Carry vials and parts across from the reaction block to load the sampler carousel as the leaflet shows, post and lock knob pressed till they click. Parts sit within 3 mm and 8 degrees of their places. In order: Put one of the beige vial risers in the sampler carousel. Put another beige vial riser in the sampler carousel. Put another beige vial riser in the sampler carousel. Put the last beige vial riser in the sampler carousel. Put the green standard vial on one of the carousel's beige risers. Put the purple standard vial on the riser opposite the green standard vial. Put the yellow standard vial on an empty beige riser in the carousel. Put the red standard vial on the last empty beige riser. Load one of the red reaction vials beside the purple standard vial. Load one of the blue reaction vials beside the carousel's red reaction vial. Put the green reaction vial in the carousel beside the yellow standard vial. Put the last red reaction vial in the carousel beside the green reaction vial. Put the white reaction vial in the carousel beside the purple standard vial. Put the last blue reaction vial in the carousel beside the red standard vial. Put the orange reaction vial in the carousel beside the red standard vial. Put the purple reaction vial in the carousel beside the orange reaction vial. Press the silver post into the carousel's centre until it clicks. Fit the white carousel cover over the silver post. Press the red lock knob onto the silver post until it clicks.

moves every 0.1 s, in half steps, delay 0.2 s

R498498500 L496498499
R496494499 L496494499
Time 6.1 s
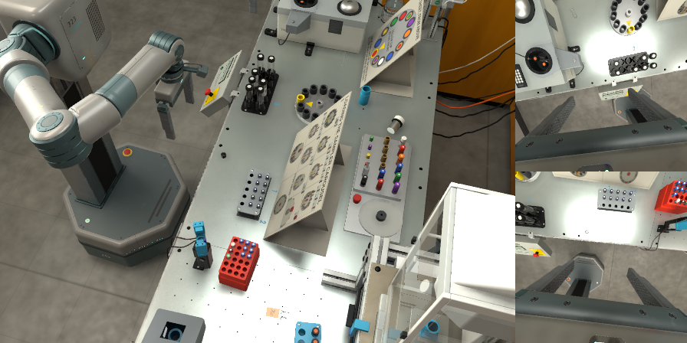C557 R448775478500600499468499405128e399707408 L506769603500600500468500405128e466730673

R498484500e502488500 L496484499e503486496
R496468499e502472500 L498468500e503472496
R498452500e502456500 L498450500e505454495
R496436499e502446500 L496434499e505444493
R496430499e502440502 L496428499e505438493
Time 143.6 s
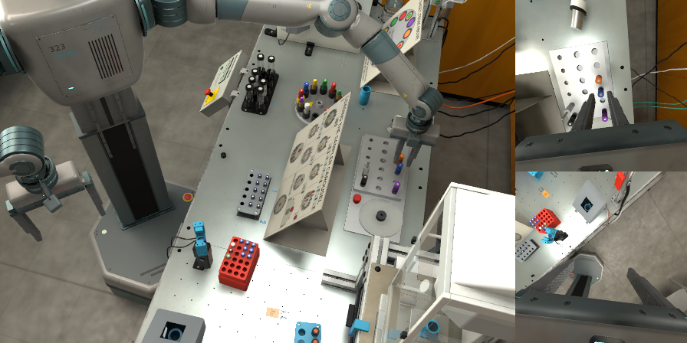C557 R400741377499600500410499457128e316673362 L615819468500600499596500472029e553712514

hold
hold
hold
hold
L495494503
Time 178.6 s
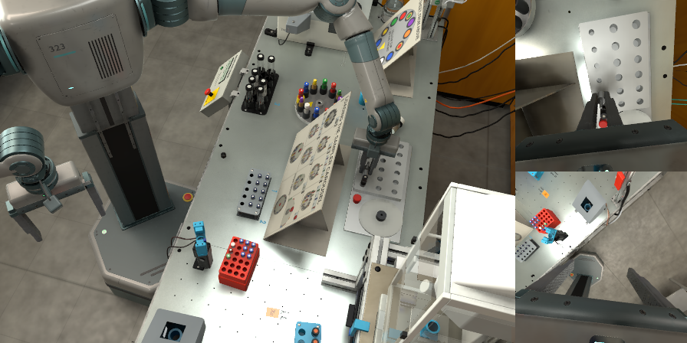C557 R400741376499600500410499457128e316673362 L589828466499600501596501472017e553710525

L495410503
L498388514
L502376529
L508378558
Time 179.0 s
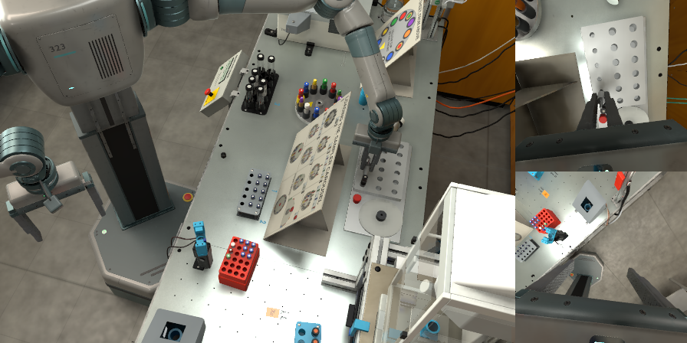C557 R401741376499600500410499457128e316673362 L588821466499600501596501472017e553707529

L514388591
L512408623
L507428644
L493446654
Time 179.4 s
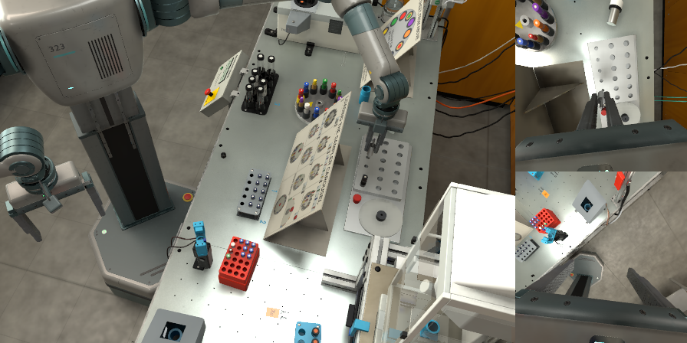C557 R400741376499600500410499457128e316673362 L589805471499600500596501472017e551703542

L479458657e436524633
L459470652e428534631
L442478645
L422490641
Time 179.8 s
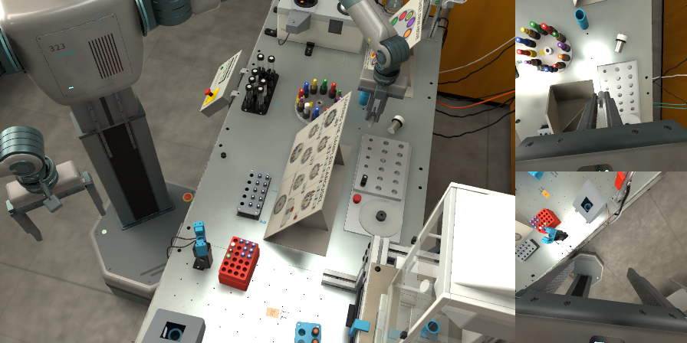C557 R401741377499600500410499457128e316674362 L590794495499600500596501472017e543704563

L409500635
L402512630e398524613
L396522625e393520606
L398540615e392522596
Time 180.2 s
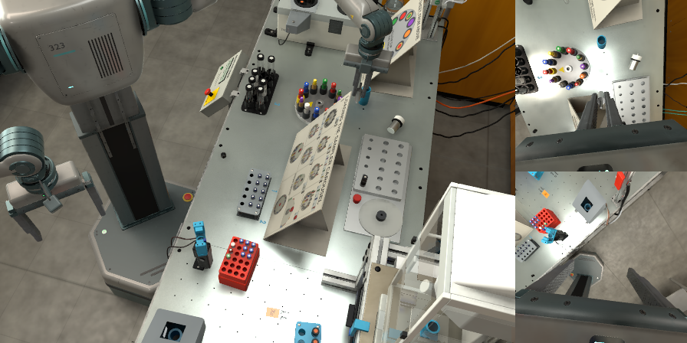C557 R400741377499600500410499457128e316673362 L581792517499600500596501472017e529710583

L401554602e400516581
L419566580e424516556
L440568556e449512535
L463556533e474512517
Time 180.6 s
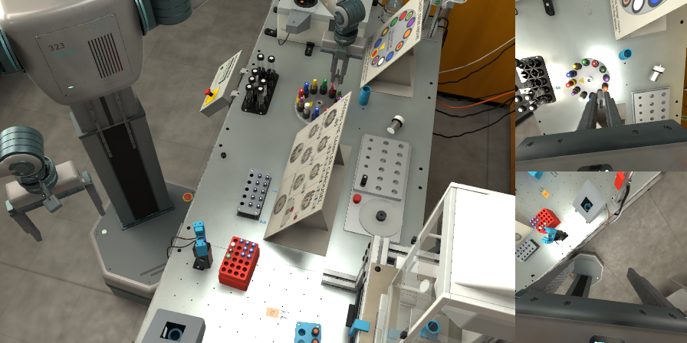C557 R400741377499600500410499457128e316674362 L568796533500600500596501472017e513713599

L481542518e489508507
L491524507e496510501
Le500502500
hold
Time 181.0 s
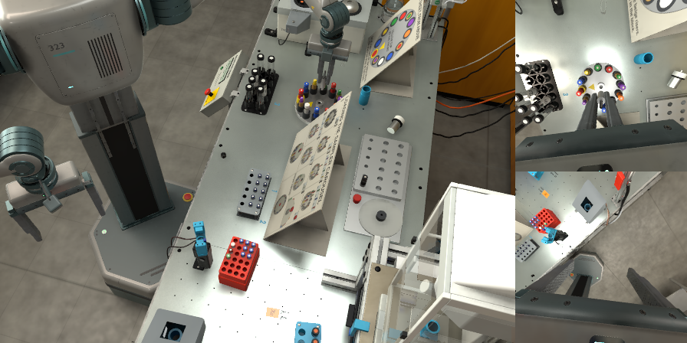C557 R400741376499600500410499457128e316674362 L559807542499600501596501472017e506715604

hold
hold
hold
L500516500
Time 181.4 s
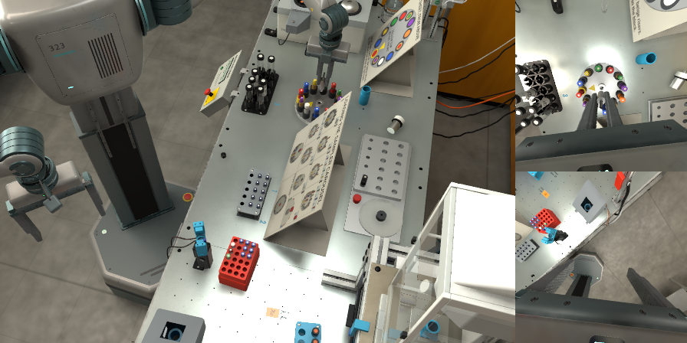C557 R400741376499600500410499457128e316674362 L558808543499600501596501472017e506715604

L500534500
L498554498e514518488
L498560498e514522486
L496554497
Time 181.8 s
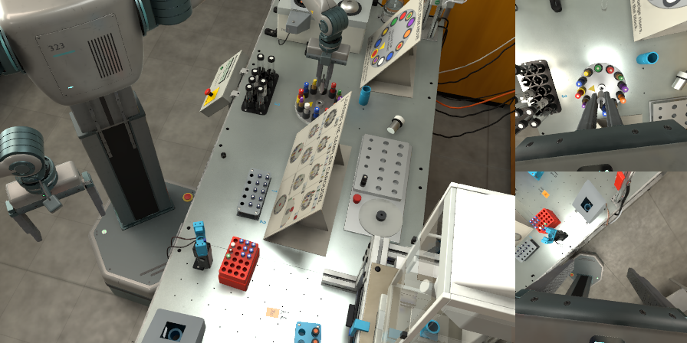C557 R400741376499600500410499457128e316674362 L559810543499600501596501472017e507716603

L498544500
L496534501
L498530500
L496528499
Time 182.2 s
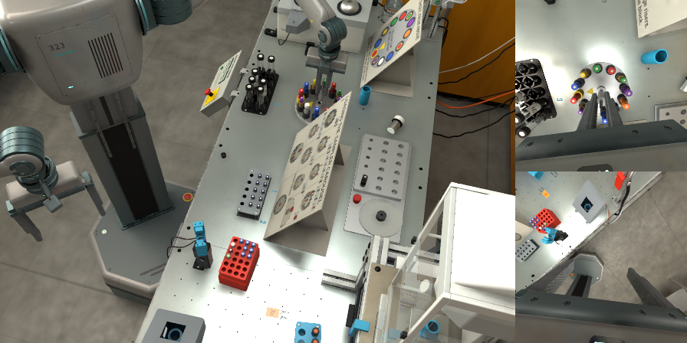C557 R401741376499600500410499457128e316673362 L559819542499600501596502472017e509718602

L496528499
L496528501e507512493
L496524501e505512495
L496516501
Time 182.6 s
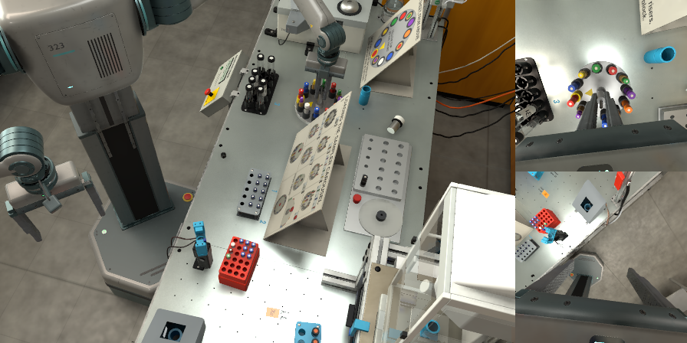C557 R400741376499600500410499457128e316674362 L558825542499600501596502472017e510719600

hold
hold
hold
L498508502
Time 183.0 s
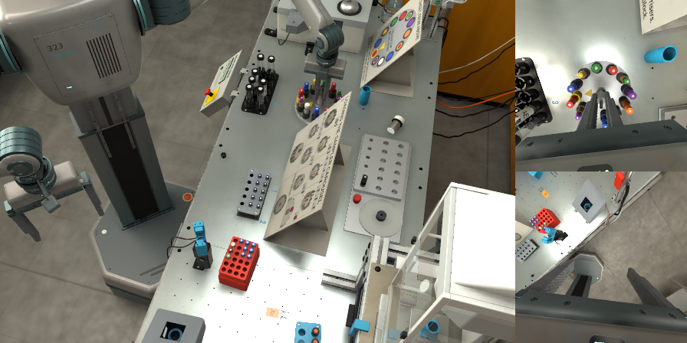C557 R400741376499600500410499457128e317674362 L558826542500600501596500472017e510720600

L498502502
L498496502
L498492502
L498490502
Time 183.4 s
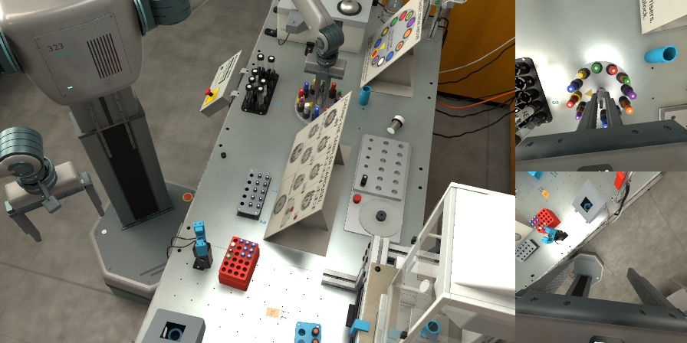C557 R400742376499600500410499457128e317674362 L558826542500600501596500472017e510720600

hold
hold
hold
L498492502
L500494502500500500529
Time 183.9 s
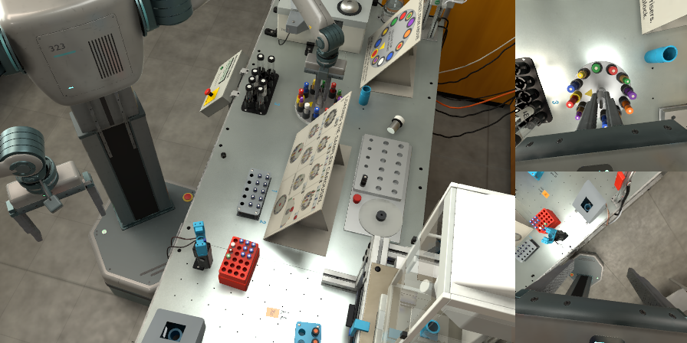C557 R401741376499600500410499457128e316674362 L558826542500600501596501472017e510720600

hold
hold
hold
L498496502
